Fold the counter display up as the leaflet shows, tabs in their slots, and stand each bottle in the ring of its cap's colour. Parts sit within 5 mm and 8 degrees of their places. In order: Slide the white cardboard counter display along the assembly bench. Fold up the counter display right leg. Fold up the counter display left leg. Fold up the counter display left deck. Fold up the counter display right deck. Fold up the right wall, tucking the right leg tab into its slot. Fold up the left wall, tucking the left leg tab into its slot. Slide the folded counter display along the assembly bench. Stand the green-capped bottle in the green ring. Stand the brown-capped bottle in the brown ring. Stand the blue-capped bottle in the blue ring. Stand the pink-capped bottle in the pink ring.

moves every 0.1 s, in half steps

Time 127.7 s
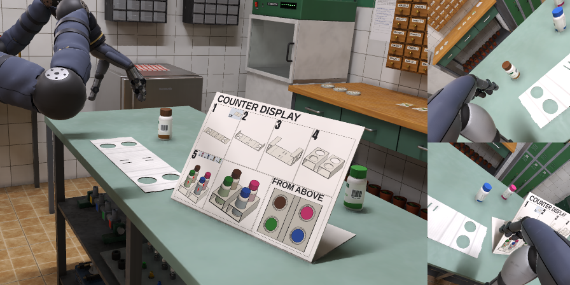C515 R441557558500600500592500539096t515488623i521606624m504606625r487607622l472604602e431540474 L399552659500600500408500461096t515512623i521394624m504394625r487393622l472396602e319552679

hold
Lm500502500
Li498500500m500519499r500511501l500502501
Li496500500m500544485r500542494l502524507
Li495500500m502555462r502564467l506554496
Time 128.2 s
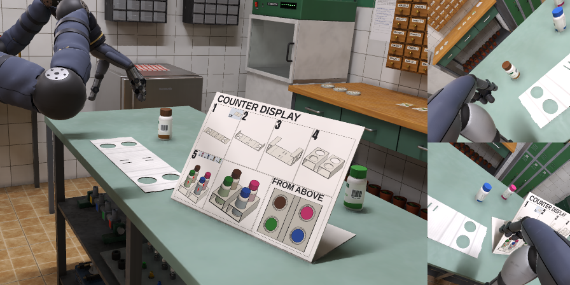C515 R441557558500600500592500539096t515488623i521606624m504606625r487607622l472604602e431540474 L399552659500600500408500461092t515512623i519394624m504415623r487409622l472402605e319552679

Lm502542456r503552448l507561468
Li498500500m502518468r502524456l504538454
Ll502512463
Lm500501494r500500495l500500483
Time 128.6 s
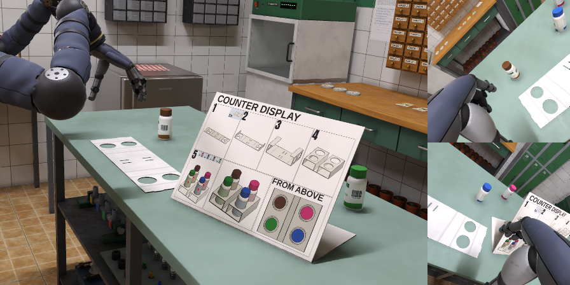C515 R441557558500600500592500539096t515488623i521606624m504606625r487607622l472604602e431540474 L399552659500600500408500461071t515512623i516395624m506456579r490460571l478461565e319552679

Lm500500496r500499495l501500494
Rm500498500 Lr500499496
Ri498500500m500481499r500489501l500498501
Ri496500500m500456485r500458494l502476507
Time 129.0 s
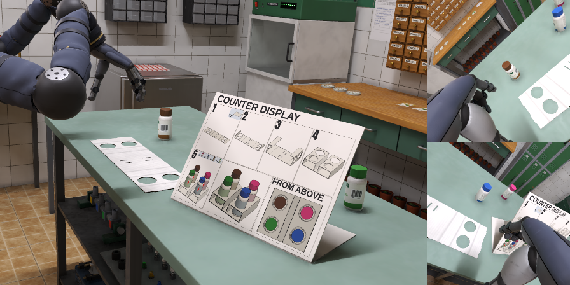C515 R441557558500600500592500539096t515488623i520606624m504594625r487600622l472602603e431540474 L399552659500600500408500461072t515512623i516395624m506456575r490460567l479461559e319552679

Ri495500500m502445462r502436467l506446496
Rm502458456r503449447l507439468
Ri498500500m502482468r502476456l505460455
Rl501489465
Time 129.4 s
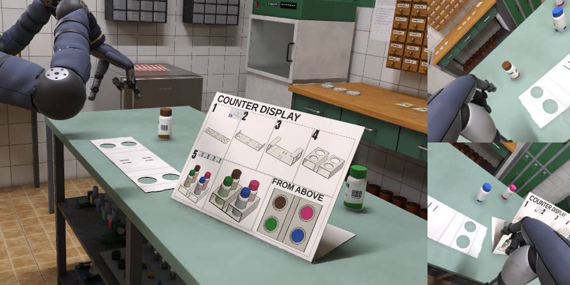C515 R441557558500600500592500539071t515488623i516604624m506544580r490540572l479537570e431540474 L399552659500600500408500461072t515512623i516395624m506456575r490460567l479461559e319552679

Rm500499494l500501483
Rm500500496r500500498l500501494
Rr500501496l501500497 B495500506
B484500520
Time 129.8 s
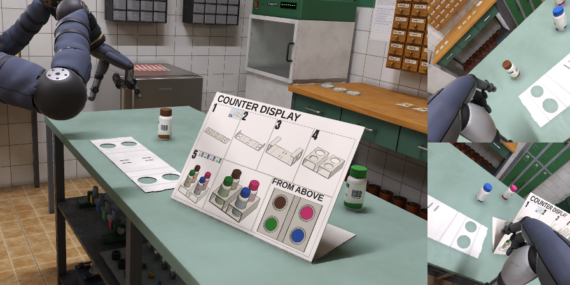C515 R440558559499600500592500540072t515488623i516605624m506544575r490540568l479539560e431540475 L397552659499600500408499460072t515512623i516394624m506456575r490460567l479461559e318552679

Rr500500498 L494498499 B473499534
R488494501r500500499 B471499538
B479499527
R502500500
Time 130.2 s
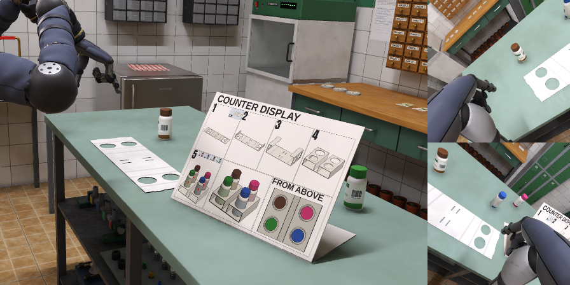C515 R426556566501600500588499548072t515488623i516605624m506544575r490540567l479539560e427540482 L373551662501600500412501452072t515512623i516394624m506456575r490460567l479461559e295552674

R516508498 L518506500
hold
hold
hold
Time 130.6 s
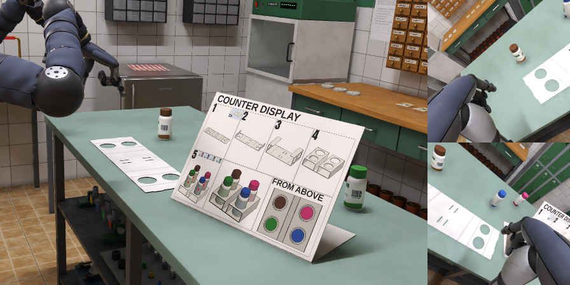C515 R429557565499600500588500548072t515488623i516605624m506544575r490540566l479539560e427540481 L377552661500600500412500452072t515512623i516394624m506456575r490460567l479461559e296552674

L490496501
hold
hold
hold
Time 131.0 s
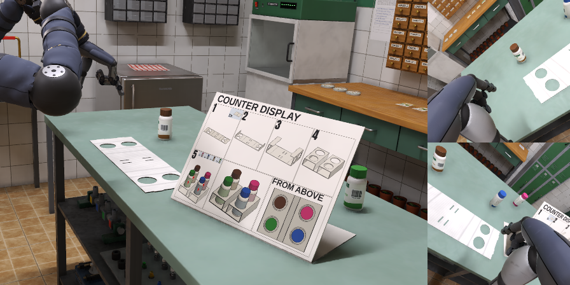C515 R429557565500600500588500548072t515488623i516605624m506544575r490540566l479539560e427540481 L377552662500600500412500452072t515512623i516394624m506456575r490460567l479461559e296552674

hold
R496502500 L496502500
R498516500e500516500 L498516500e500516500
R502534500e500534500 L502534500e500534500
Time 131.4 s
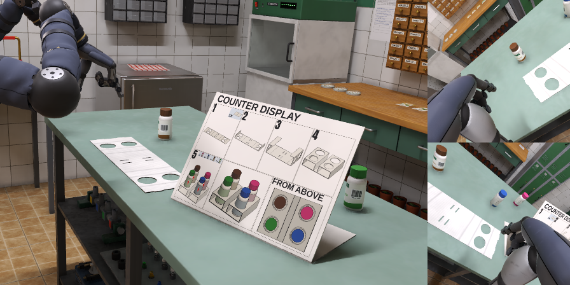C515 R428560565500600500588500548072t515488623i516605624m506544575r490540566l479539560e427541481 L376554661500600500412500452072t515512623i516394624m506456575r490460567l479461559e295553674

R502546500e500544500 L502546500e498544500
R500546500e500544500 L500546500e498544500
R498540500e500542500 L498540500e502542500
R498526500e502532502 L498526500e504532500
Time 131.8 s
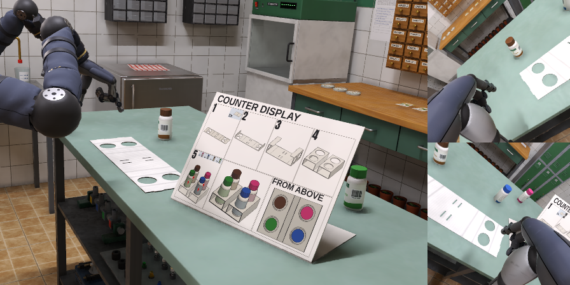C515 R428569565500600500588500548072t515488623i516605624m506544575r490540566l479539560e427551481 L377564662500600500412500452072t515512623i516394624m506456575r490460567l479461559e295562674

L500510500
hold
hold
hold
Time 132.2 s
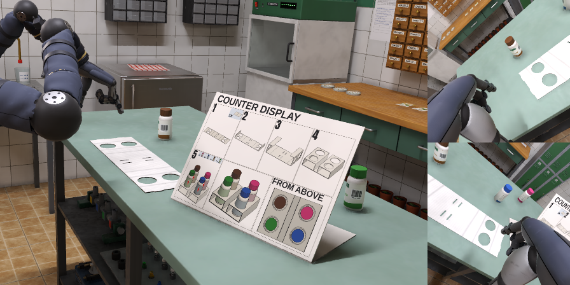C515 R428569565500600500588500548072t515488623i516605624m506544575r490540566l479539560e427553481 L377564662500600500412500452072t515512623i516394624m506456575r490460567l479461559e295564674

hold
Le508508497
Le521526490
Le534540483
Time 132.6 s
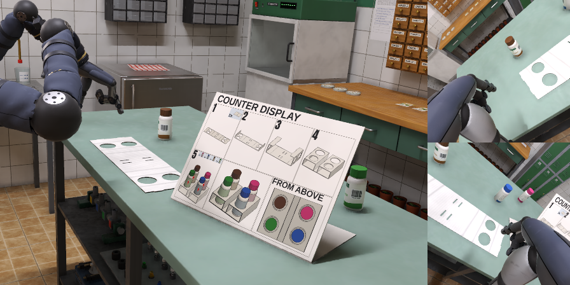C515 R428569565500600500588500548072t515488623i516605624m506544575r490540566l479539560e427553481 L377564662500600500412500452072t515512623i516394624m506456575r490460567l479461559e297567673

Le542546478
Le547548475
Le543542474
hold
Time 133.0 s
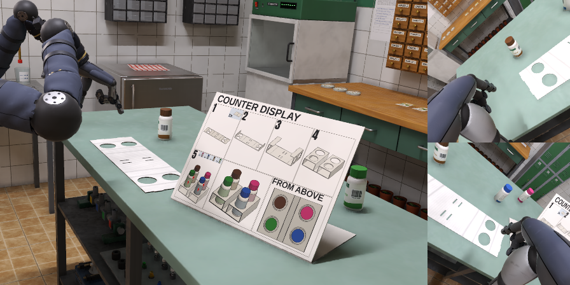C515 R428569565500600500588500548072t515488623i516605624m506544575r490540566l479539560e427553481 L377564662500600500412500452072t515512623i516394624m506456575r490460567l479461559e306576668

hold
hold
hold
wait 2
R498502500500500502500
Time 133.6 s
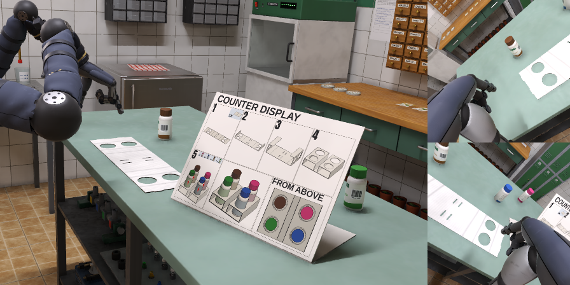C515 R428570565500600500588500548072t515488623i516605624m506544575r490540566l479539560e427553481 L377564662500600500412500452072t515512623i516394624m506456575r490460567l479461559e307577668

R494506501502500504500
R487508505505498511500
R481512508508498517500e497506492
R475516509510498521500e497506488
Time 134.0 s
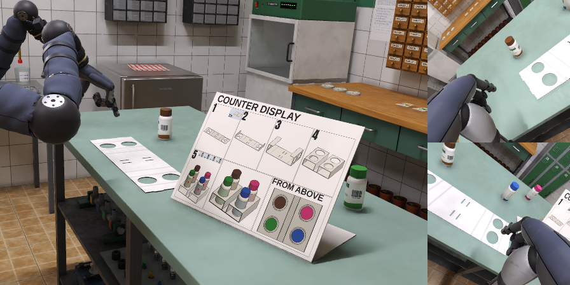C515 R425572567490599504587506549072t515488623i516605624m506544575r490540566l479539560e426554480 L377564662500600500412500452072t515512623i516394624m506456575r490460567l479461559e307577668

R467516511511500525500e497508488
R461516512513500531500e495512487
R454514513514500538500e493514485
R446514513516502544500e492518483
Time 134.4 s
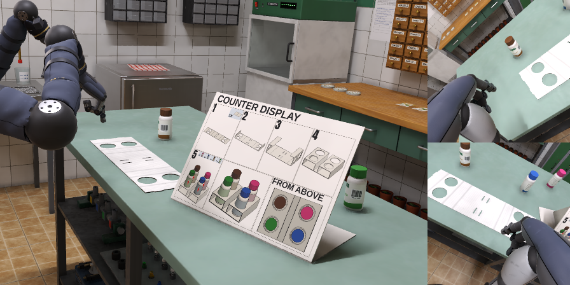C515 R415575570467593514583522550072t515488623i516605624m506544575r490540566l479539560e426556478 L377564662500600500412500452072t515512623i516394624m506456575r490460567l479461559e307577668

R440508514519504550500e490518481
R436500516520506556500e490518477
R436488516520508562500e490518477
R436478514519512568500e487522474
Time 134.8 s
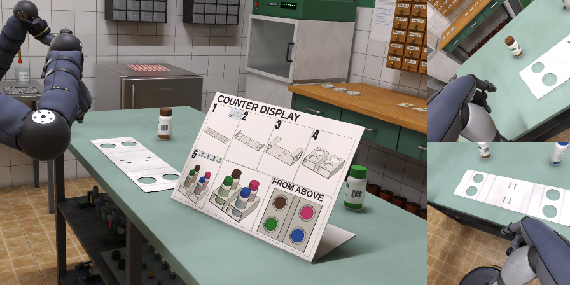C515 R400573574433568528571548551072t515488623i516605624m506544575r490540566l479539560e424560474 L377564662500600500412500452072t515512623i516394624m506456575r490460567l479461559e307577668

R438466512519516574500e485522472
R444452512518518580500e485520470
R455440511517520584500e483520470
R471428509515524590500e481520468
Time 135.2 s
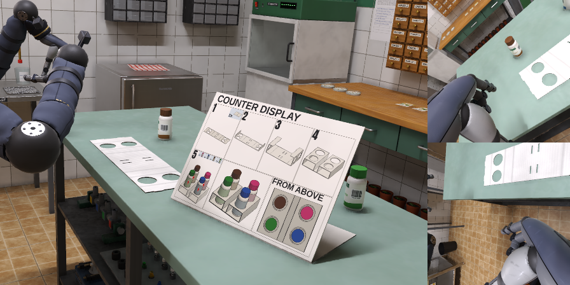C515 R388560577412516546541576551072t515488623i516606624m506544575r490540566l479539560e420564468 L377564662500600500412500452072t515512623i516394624m506456575r490460567l479461559e307577668

R489422507512528596500e479518470
R512418505508528601500e479518468
R534416503505530605500e477518467
R558422500503532609500e475518465
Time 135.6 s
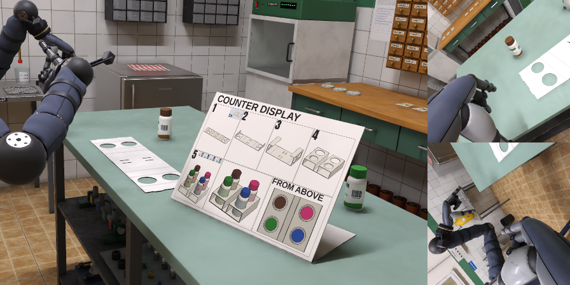C515 R393540579437454563490585552072t515488623i516606624m506544575r490540566l479539560e416568461 L377564662500600500412500452072t515512623i516394624m506456575r490460567l479461559e307577668

R581434496501532611500e475514465
R601450492500532615500e475512465
R616470486498532616500e473510465
R625494481496530616500e473510467
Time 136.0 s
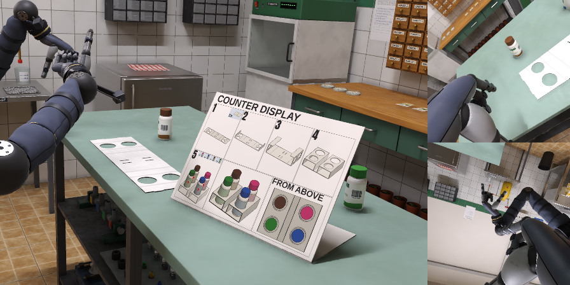C515 R418530577506430571441555559072t515488623i516606624m506544575r490540566l479539560e411570454 L377564662500600500412500452072t515512623i516394624m506456575r490460567l479461559e307577668

R629516475496530616500e475508469
R628538471496532614500e477506473
R620554468497530608500e480504478
R608566469496530600500
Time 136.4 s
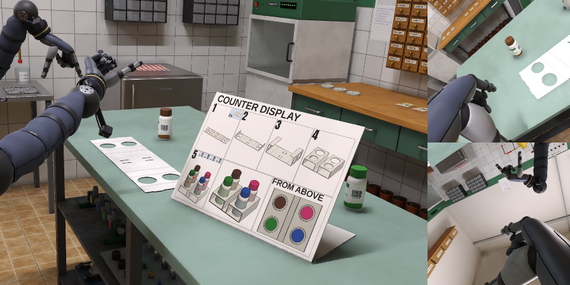C515 R447540570568464564432501573072t515488623i516606624m506544575r490540566l479539560e406570448 L377564662500600500412500452072t515512623i516394624m506456575r490460567l479461559e307577668

R594572469495530592500
R579572472494528582500e495500493
R563568478491524571500e502500502
R546562487488518561500e507502509
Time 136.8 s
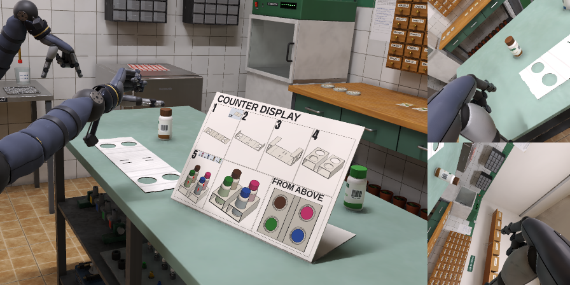C515 R463557564586513549455472585072t515488623i516606624m506544575r490540566l479539560e405570446 L377564662500600500412500452072t515512623i516394624m506456575r490460567l479461559e307577668

R531554493487512553500e511502515
R518546500483508547500e514500518
R505536507482502540500e518498522
R497530512482496534500e520496524
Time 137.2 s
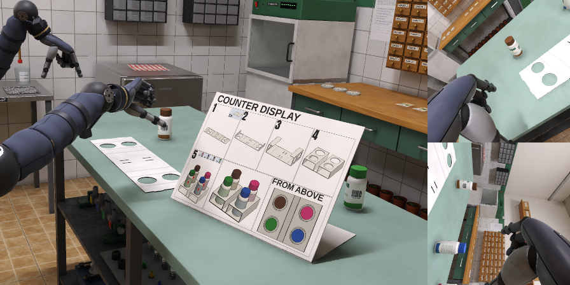C515 R466568565578546542468470590072t515488623i516606624m506544575r490540566l479539560e408570450 L377564662500600500412500452072t515512623i516394624m506456575r490460567l479461559e307577668

R491522513483490530500e520494524
R485518512481486526500e520492524
R479514510483484524500e518494524
R475510509486484523500e516496522
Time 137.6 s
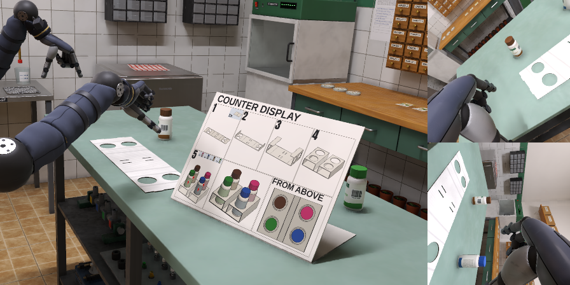C515 R461573567563565543464475590072t515488623i516606624m506544575r490540566l479539560e412569455 L377564662500600500412500452072t515512623i516394624m506456575r490460567l479461559e307577668

R473506507486482521500
R473504505488482519500
R474500503490482515500
R476498504493484513500
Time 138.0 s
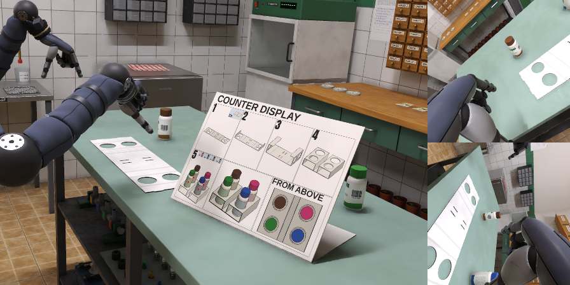C515 R455574568548576544455478587072t515488623i516606624m506544575r490540566l479539560e415568459 L377564662500600500412500452072t515512623i516394624m506456575r490460567l479461559e307577668

R480498502493486511500
R482498500495488510500
R486498501497490508500
R490498501497492506500
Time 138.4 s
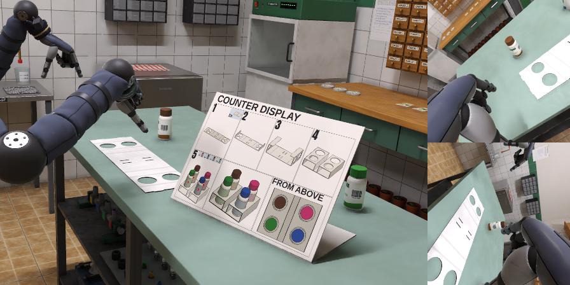C515 R451574568539580545450477583072t515488623i516606624m506544575r490540566l479539560e416567461 L377564662500600500412500452072t515512623i516394624m506456575r490460567l479461559e307577668

hold
R498498500
hold
hold
R508514497t500502500i500499500 L533518475508524497500t500498500i500501500e489492505
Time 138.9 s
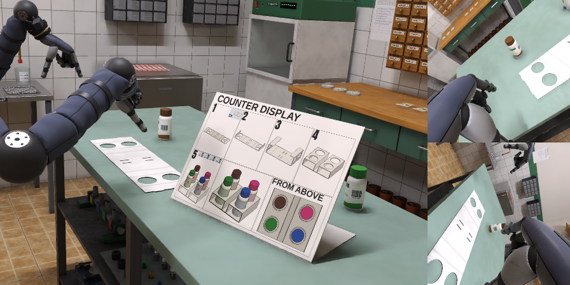C515 R451573568538580545449478583072t515488623i516605624m506544575r490540566l479539560e416567461 L377564661500600501411501454072t515512623i515395624m506456575r490460567l479461559e307577668

R518528498t500504501i500496501l500500499 L563538450519548496500t500496501i500504501e483484510
R522536496t500521504i500480504m500500497r500500498l500500498 L575550439522558496500t500479504i500520504m500500497r500500498l500499499e500498500
R522536496t500508501i500491501m500500499r500500499l500500499 L575550439521558494500t500492501i500509501m500501500r500500499l500499500e517518488
R521534496 L575548439521560492500l500500501
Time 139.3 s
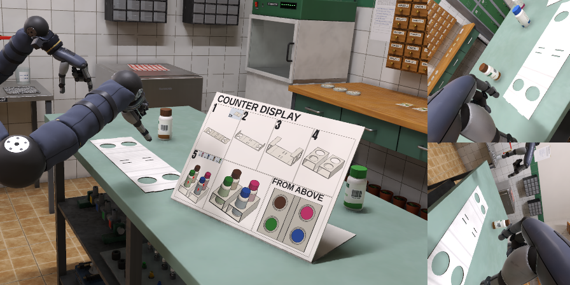C515 R455581568538580545449477583051t515501626i516591626m506544573r490540565l479539559e416569461 L393575649506599515400507494051t515499626i516409626m506457574r490460565l479460559e308577668

R518534498t500501498i500499498m500500502r500500501l500500501 L574548441521560492500t500499498i500501498m500500501r500500501
R520532498t500507499m500500501 L574548443521560494500t500493499
R522534498t500511500i500492500 L574550443521558494500t500489500i500508500
R522534496t500505500i500493500 L574550441521558492500t500495500i500507500
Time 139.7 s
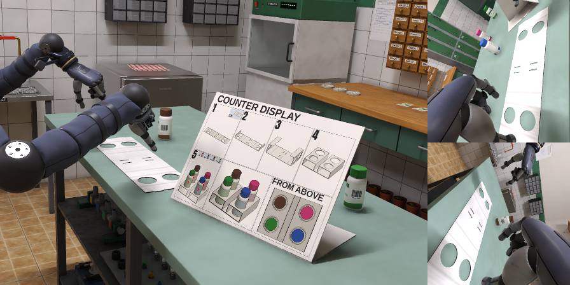C515 R460588567538580545449478583043t515508624i516588625m506544574r490540566l478539560e415572463 L409585638519595525408509537043t515492624i516412625m506456574r490460566l479461560e315581663

R521534494t500508500i500490500 L574552441521560492500t500492500i500510500
R519534496t500502500i500496500 L576550442523560492500t500498500i500504500
R521536496t500514499i500487499m500500498r500501498l501500498 L576548443523560492500t500486499i500513499m500500498r500500497l500500498
R522536496t500504500i500494500m500499500r500501500l501500500 L574548445521560494500t500496500i500506500m500500501r500500499l500500499
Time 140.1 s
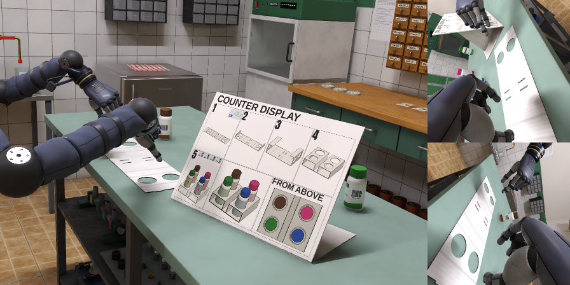C515 R464596566538580545449477583029t515516624i516576625m506544573r490540565l479539559e414575464 L426595626535590528433503574029t515484624i516424625m506456573r490460565l478461559e326583658

R521532496t500509500 L566546448519556494500t500491500m500500501
R512520497t500502500i500497500m500500501r500500501l500500501 L542528466513536495500t500498500i500503500r500500501l501500501
Rt500503500 Lt500497500r500500501
Ri500499500 Lt500499500i500501500
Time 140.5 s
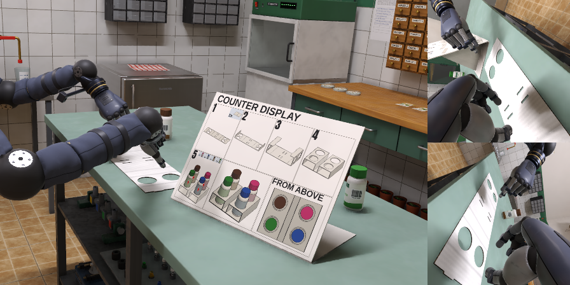C515 R467599566538580545449477583023t515520624i516572625m506543574r490541566l479539560e414577466 L433600620542587527450498586022t515480624i516428625m506456574r490460566l479461560e333582653

Rt501515497i501486497m500500498r500500498l500500499 Lt501486498i501513498m500500498r500500499l500500499
Rt500502500i499499500m500500501r500499500l501500500 L500500500t500498500i499501500m501500500r500500501l499500500
Rt501510498i501491498m500500499r500500499l500500499 Lt501489498i501510498m500500499r500500499l500500499
Rt499494502i499506502m500500501r500500501l500500501 Lt499505501i499495501m500500501r500500501l500500501
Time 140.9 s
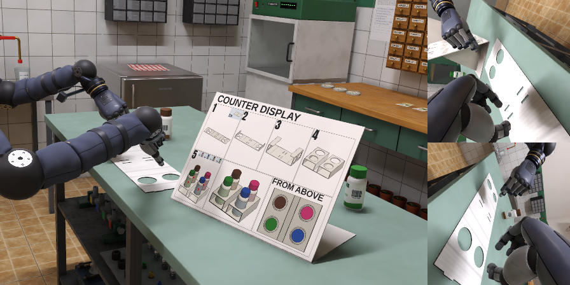C515 R467599566538580545449478583011t516529623i516566624m506543573r490540565l479539559e414577466 L433600620542587526450498586011t516471623i516435624m506456574r490460566l478461559e333583653

L500500498
R500498500t499494501
hold
hold
L500500500t500501500
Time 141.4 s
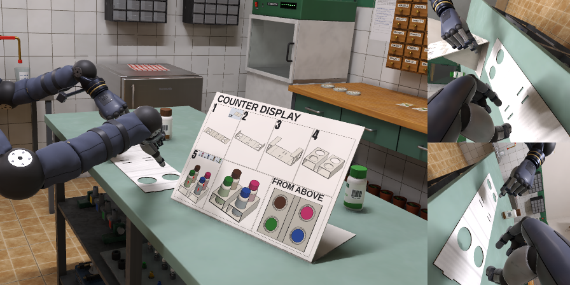C515 R467599566538580545449478583019t515523624i515571626m506543574r490540566l478539560e414577466 L433600620542587526450498586019t515477624i515429625m506456574r490460566l478461560e333583653

R503524510 L505522511
R511568529500502498500 L511560527
R512588535 L513582533
R510574523500502500500e495524526 L509576527500502500500
